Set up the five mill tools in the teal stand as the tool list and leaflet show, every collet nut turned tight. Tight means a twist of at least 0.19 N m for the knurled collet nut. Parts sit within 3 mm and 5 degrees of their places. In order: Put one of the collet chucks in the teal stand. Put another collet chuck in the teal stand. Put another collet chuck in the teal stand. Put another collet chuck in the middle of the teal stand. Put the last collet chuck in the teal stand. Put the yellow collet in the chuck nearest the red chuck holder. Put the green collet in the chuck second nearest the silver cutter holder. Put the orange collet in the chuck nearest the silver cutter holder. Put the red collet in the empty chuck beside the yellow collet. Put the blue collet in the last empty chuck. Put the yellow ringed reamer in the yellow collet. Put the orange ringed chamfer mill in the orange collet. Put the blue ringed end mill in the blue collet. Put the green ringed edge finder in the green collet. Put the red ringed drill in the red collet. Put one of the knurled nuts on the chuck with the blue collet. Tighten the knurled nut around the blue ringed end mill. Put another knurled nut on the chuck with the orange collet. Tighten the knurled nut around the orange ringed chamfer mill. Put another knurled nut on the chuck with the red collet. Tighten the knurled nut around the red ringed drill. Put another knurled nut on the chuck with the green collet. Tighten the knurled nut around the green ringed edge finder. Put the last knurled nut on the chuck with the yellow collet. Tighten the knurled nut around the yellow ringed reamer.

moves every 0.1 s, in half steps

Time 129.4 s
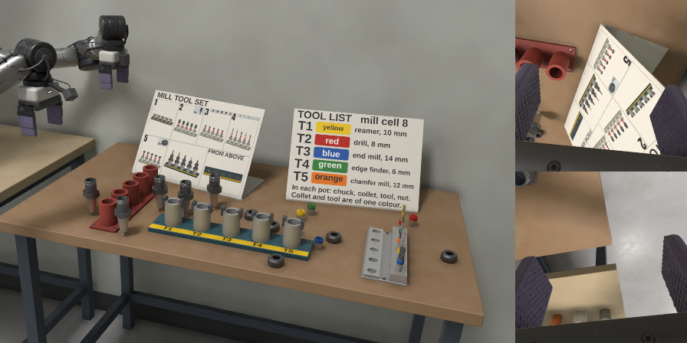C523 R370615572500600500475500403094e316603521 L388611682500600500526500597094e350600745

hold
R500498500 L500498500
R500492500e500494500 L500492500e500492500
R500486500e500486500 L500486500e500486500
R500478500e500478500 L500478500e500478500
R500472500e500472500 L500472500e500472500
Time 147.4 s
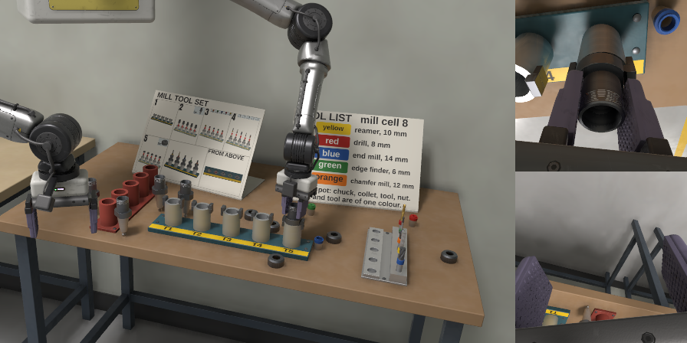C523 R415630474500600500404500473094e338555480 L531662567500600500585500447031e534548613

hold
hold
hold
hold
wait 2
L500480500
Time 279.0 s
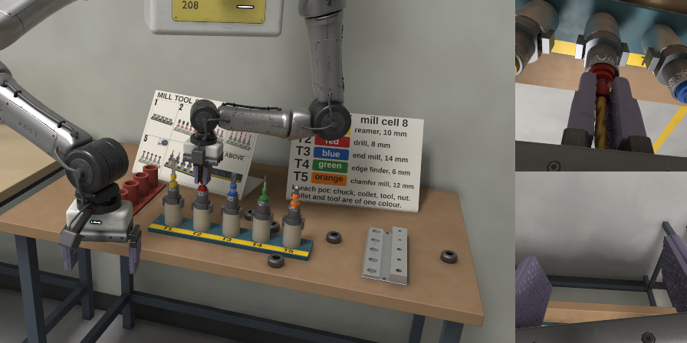C523 R440631446500600500400500498094e375550482 L469649583500600500597500475012e551602592

hold
hold
hold
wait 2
L500478500e501502493
L500452500
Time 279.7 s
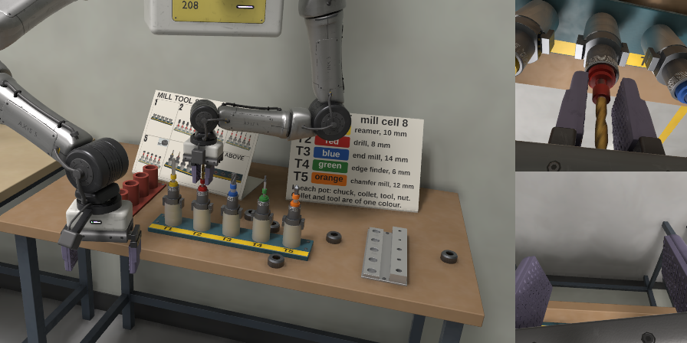C523 R440630446500600500400500498094e375550482 L469649584500600500597500475023e551602592

L500422500
L506404503500500500540
L535414510500500500540e522494506
L569440521500500500540e560484510
L601476528499500498537e599470518
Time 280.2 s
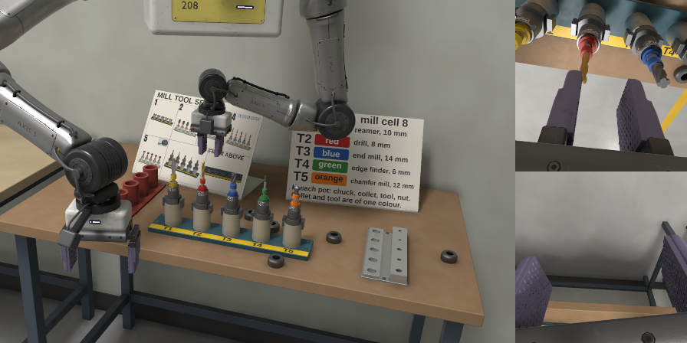C523 R440630446500600500400500498094e375550482 L476628586499600500597501475037e556601593

L613502533e619454525
L617518533e628440524
L615524534e624428525
L610538532e614424523
L600554531e596424520
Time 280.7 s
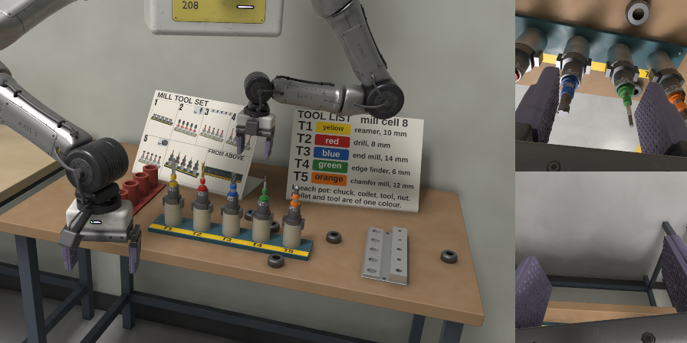C523 R440630446500600500400500498094e375550482 L503631593500600500597500475065e587585599

L583576525e569442512
L564594519e540464505
L541610511e508492498
L522616506e486514492
L507614501e471528489
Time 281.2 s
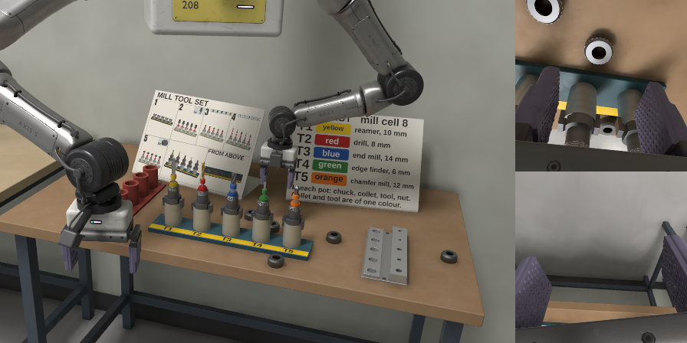C523 R440630446500600500400500498094e375550482 L521658599500600500597500475065e595578600

L502606499e466534489
L500582500e470528492
L500558500
L501528502
hold
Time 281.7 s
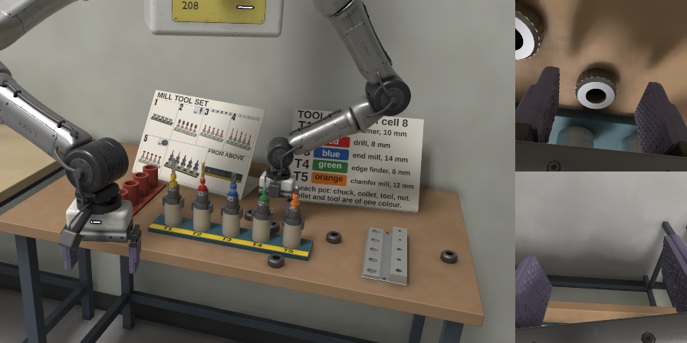C523 R440630446500600500400500498094e375550482 L521677599500600500597500475065e588584598

L500500500
hold
L498500497
L497504486
L494512473
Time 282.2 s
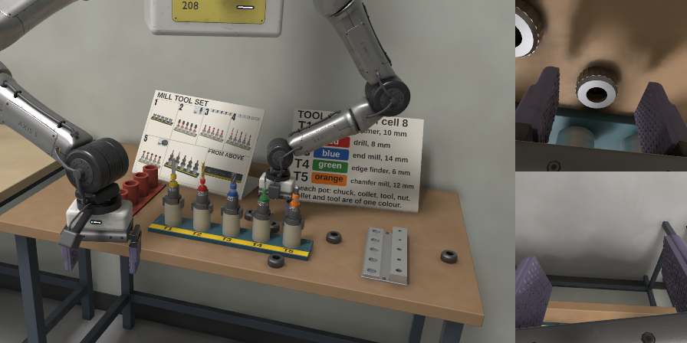C523 R440631446500600500400500498094e375550482 L521677598500600500597500475065e588585598

L492520470
L493526474
L495528487503500501500
L499526494
L500516500
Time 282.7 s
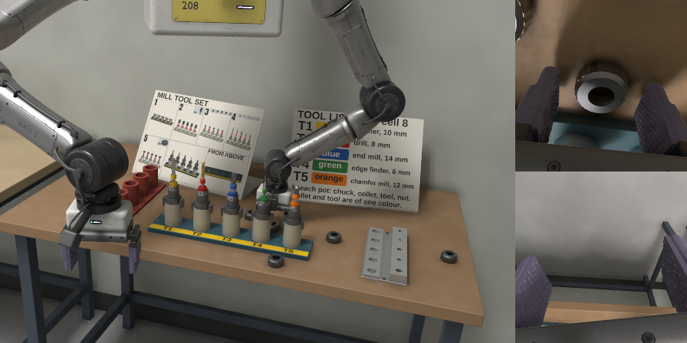C523 R440630446500600500400500498094e375550482 L519684592500600501597500475065e584588595

hold
hold
L500500500500500500468
hold
L500500500
hold
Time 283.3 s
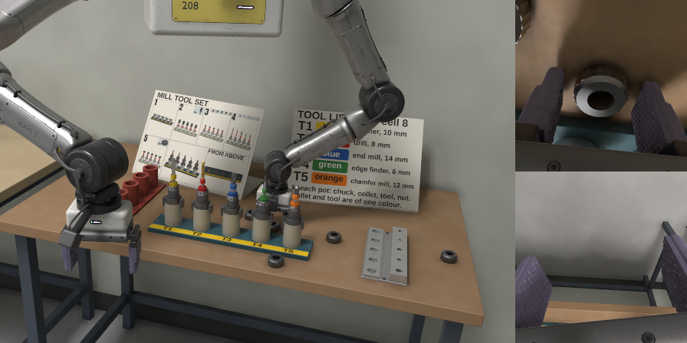C523 R440630446500600500400500498094e375550482 L519685592500600501597500475054e584588595

hold
hold
hold
hold
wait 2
L500478500
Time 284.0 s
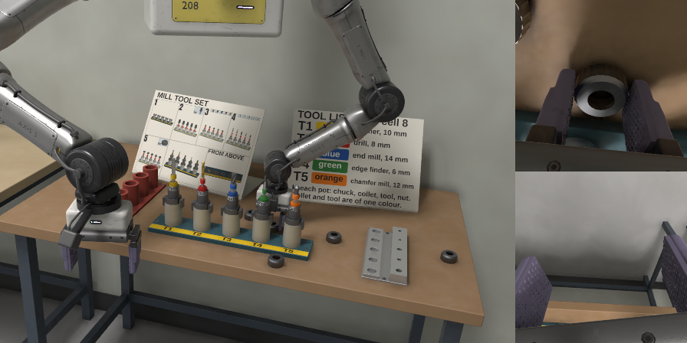C523 R440630446500600500400500498094e375550482 L519684592500600501597500475042e584588595

L500452500e522484499
L502420499e535472501
L500396500e542466506
L500382500e543464510
L499380498499498498500e536468512
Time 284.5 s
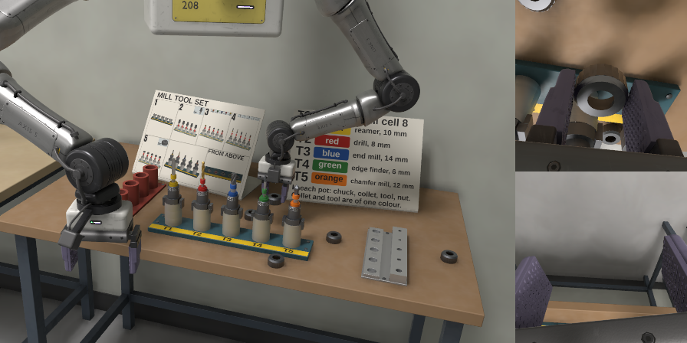C523 R440631446500600500400500498094e375550482 L519660592500600501597500475042e593581596

L489382492499482498500e523476517
L475390489500464500500e507490521
L463414484500444500500e486510524
L456438479500432500500e467524528
L452460476500426500500e454532528
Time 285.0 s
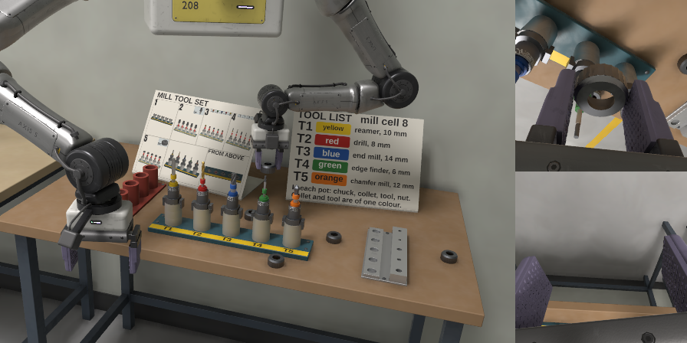C523 R440630446500600500400500498094e375550482 L511637588500600501598500518042e593580601

L452470476500424500500e448534529
L452480476500424500500e443536530
L451482477500426500500e438534533
L451484477500426500500e434532533
L452486476500426500500e430528535
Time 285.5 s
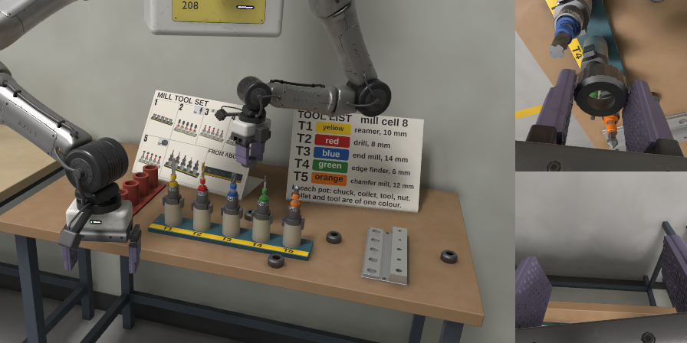C523 R440630446500600500400500498094e375550482 L499632582499600501565500576042e578589609

L452488476497426499500e428526536
L455492477497430499500e428520536
L468510484500446500500e447514525
L481526490500468500500
L494522497
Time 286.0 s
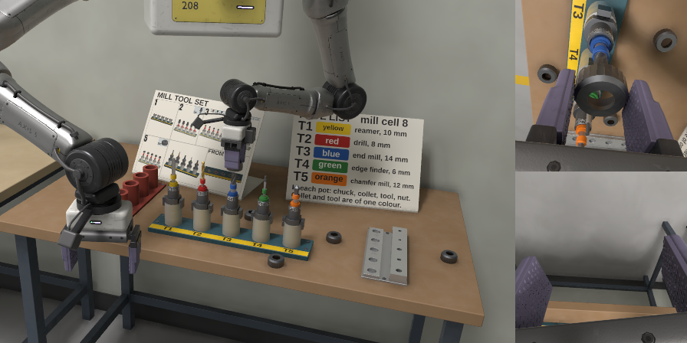C523 R440631446500600500400500498094e375550482 L490633578499600500524500597042e563594617

L497508499500496500500
hold
hold
L500516500
L502532499
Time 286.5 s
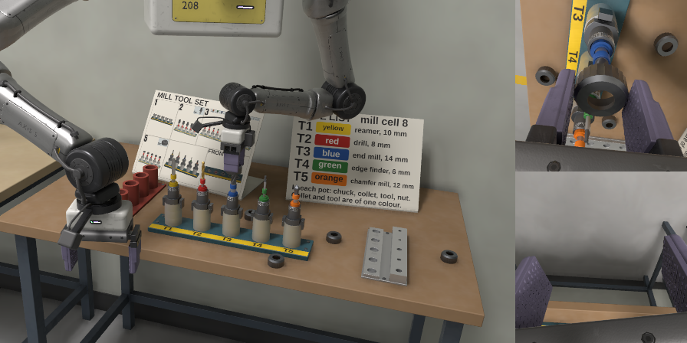C523 R440630446500600500400500498094e375550482 L490637578499600500522500598042e562594617

L503538501
L501530502
L500526500
L500524500
L500522500e505500493
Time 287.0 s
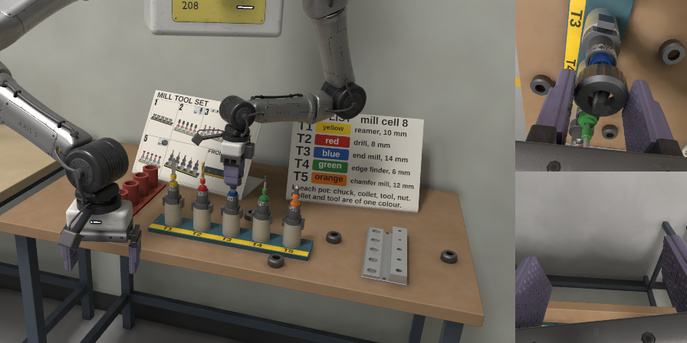C523 R440630446500600500400500498094e375550482 L490644578499600500522500598042e562593617

L500520500
L499520498
L500522500
L500522500
L500522500
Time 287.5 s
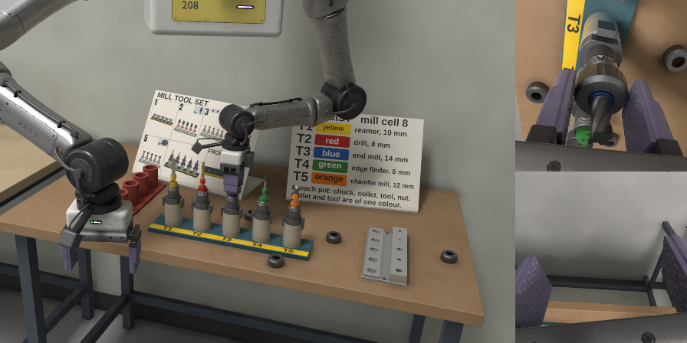C523 R440631446500600500400500498094e375550482 L490650578500600500522500598042e562594616

L500522500
L500520500
L500512500
hold
hold
L500500500
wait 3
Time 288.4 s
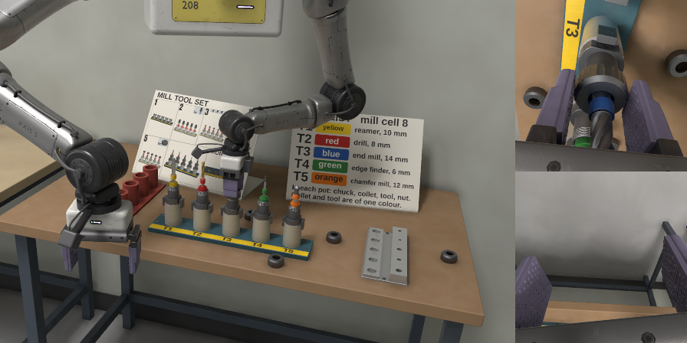C523 R440631446500600500400500498094e375550482 L490653578499600500522500598042e562594616

L500500500500538500500
L500500500500578500500e527506446
L500502500500602500500
L500502500500610500500e530506419
L500502500500616500500
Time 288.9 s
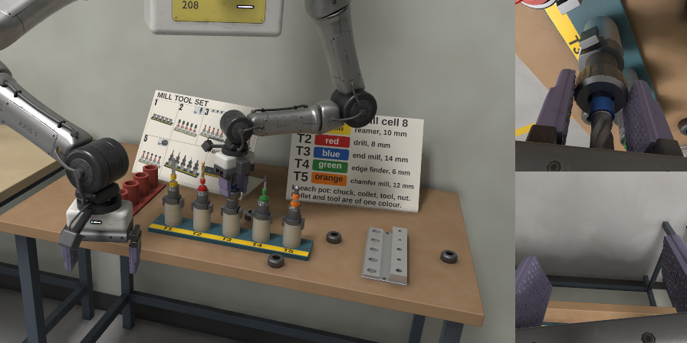C523 R440631446500600500400500498094e375550482 L490653578500600500583500555042e567595602

L500502500500616500500e523502414
L500502500500618500500
L500502500500616500500e511498409
L500502500500616500500
L502502499500616500500e500492406
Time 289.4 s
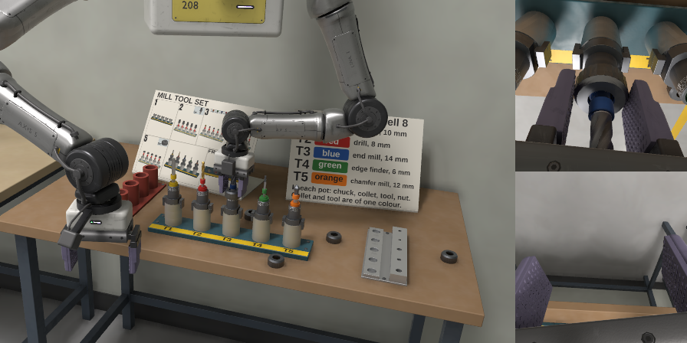C523 R440631446500600500400500498094e375550482 L490653578500600500589500455042e571595580

L502502499500618500500
L502502499500618500500e486486402
L502502499500616500500
L502502499500616500500e477484419
L502502499500616500500e485490453
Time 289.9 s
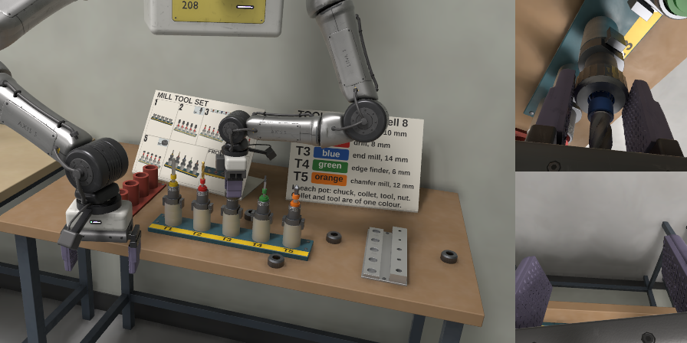C523 R440630446500600500400500498094e375550482 L490653578500600500504500400042e567592556

L502502499500610500515e494496485
L502502499499578498508e497500495
L502502499499538498500
L502502499500480500500
L502502499500430500500
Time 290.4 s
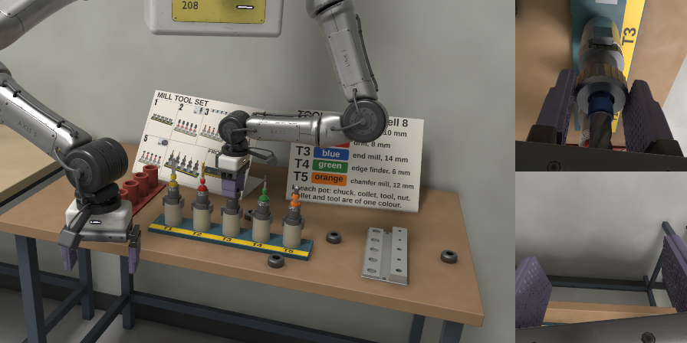C523 R440630446500600500400500498094e375550482 L490653578500600500472500404042e567591555

L501502502500396500500
L501502502500384500500e518516598
L501502502500378500500
L500500500500378500500e505510596
L498500501500378500500
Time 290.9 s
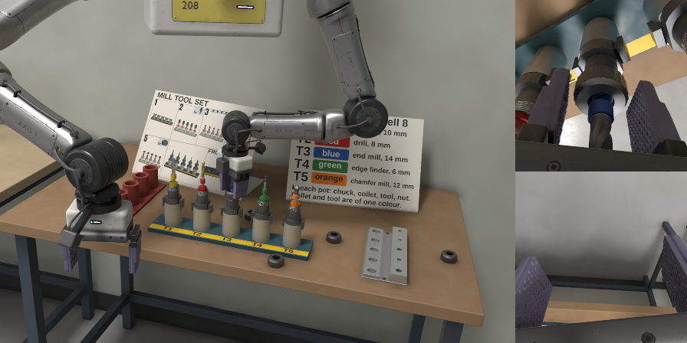C523 R440630446500600500400500498094e375550482 L490654578500600501569500427050e571595579

L500500500500378500500
L500500500500380500500e489500591
L501500502500380500500
L499500498500380500500e478496583
L498500501500382500500
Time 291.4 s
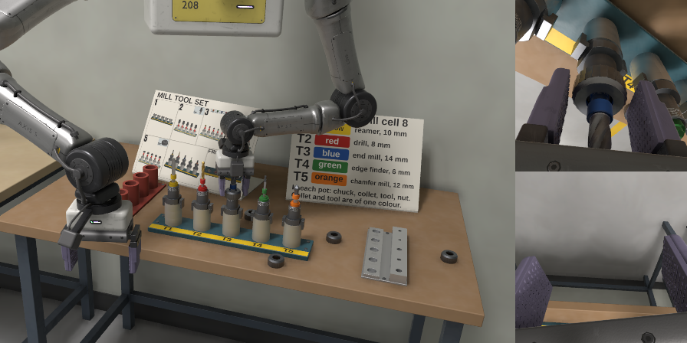C523 R440630446500600500400500498094e375550482 L490654578499600501598500518050e567595603

L497500499499382498500e467492580
L498500501499380498500
L500500500498382501500e455488580
L501500502498386501484
L500498500499420498500e464488550
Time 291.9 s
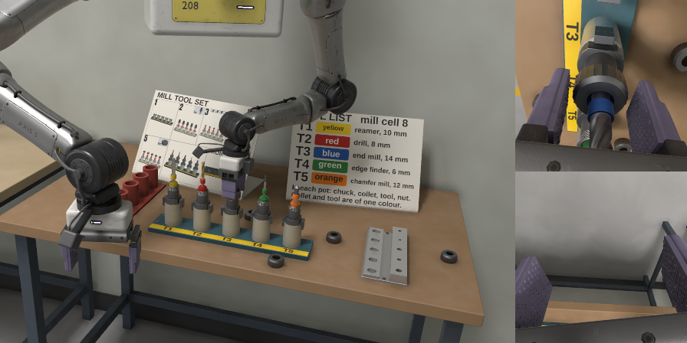C523 R440631446500600500400500498094e375550482 L490654578499600500524500597050e557592624

L498498501499462498500
L501500497500522500500
L500500500500570500500
L502500499500602500500e546516431
L500500500500616500500
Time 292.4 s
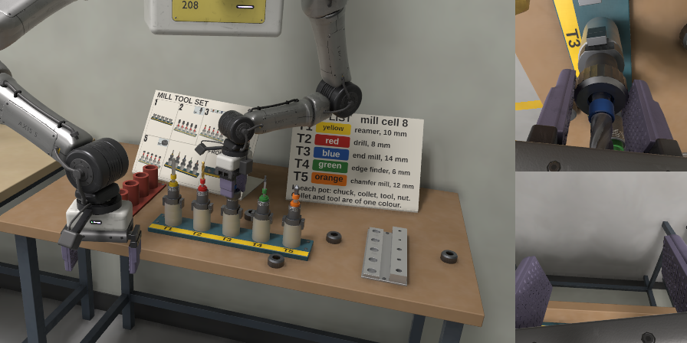C523 R440631446500600500400500498094e375550482 L490654578499600500564500577041e560593619

L502500499500620500500e544512415
L502500499500622500500
L502500499500620500490e532506411
L502500499500620500500
L502500499500622500500
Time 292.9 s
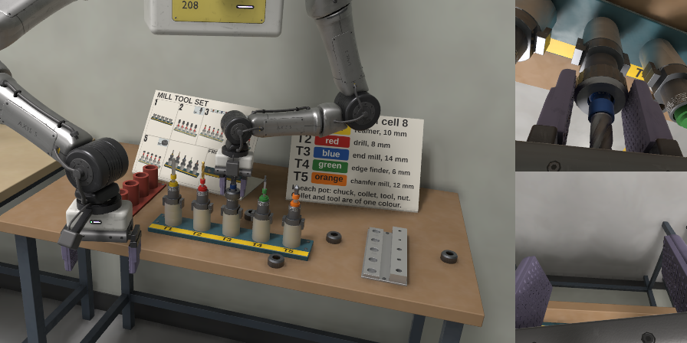C523 R440630446500600500400500498094e375550482 L490654578499600500598501480041e569595597

L502500499500622500500e514500407
L500500500500620500500
L502500499500622500500e502494401
L502500499500622500500
L502500499500620500500
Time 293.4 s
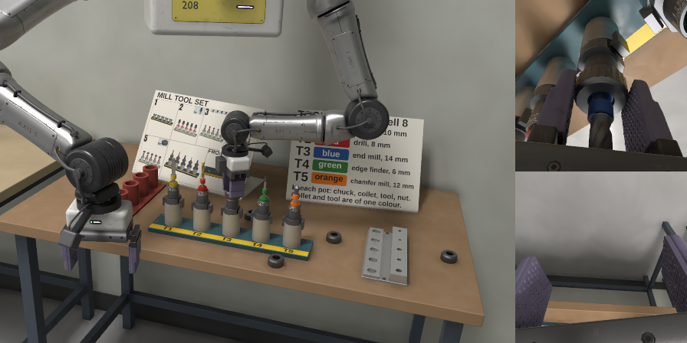C523 R440630446500600500400500498094e375550482 L490654578500600501538501407041e571594573

L502500499499620498500e480484399
L502500499499616498514
L502500499500584500509
L502500499500546500500
L502500499499518498500
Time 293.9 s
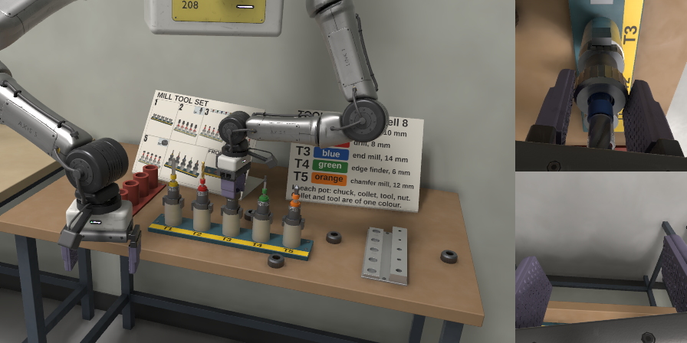C523 R440631446500600500400500498094e375550482 L490654578500600500456500410047e567591554

hold
hold
hold
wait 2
L498500501501462502500
L498500501501422502500e521514562
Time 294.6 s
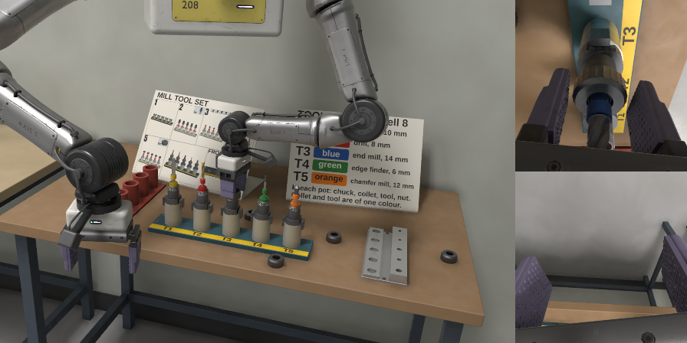C523 R440630446500600500400500498094e375550482 L490654578500600500464500407050e567591556

L502500503500394500500
L500500500500384500500
L500500500500382500500e513512596
L501502502500382500500
L500500500499380498500e499506592
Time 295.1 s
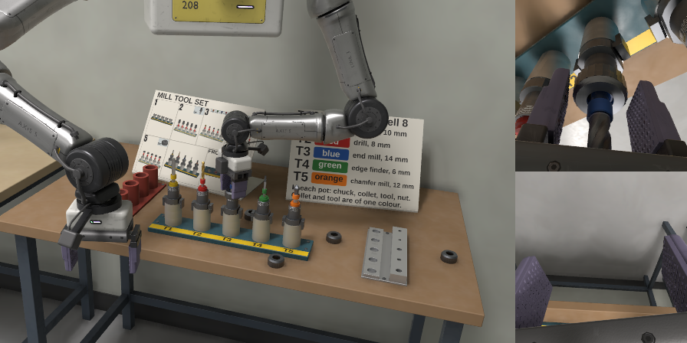C523 R440630446500600500400500498094e375550482 L490654578500600501561501421050e571595579

L501500502500380500500
L499500498500380500500e488502589
L500500500500380500500
L498500501499382498500e476498584
L498500501499382498500
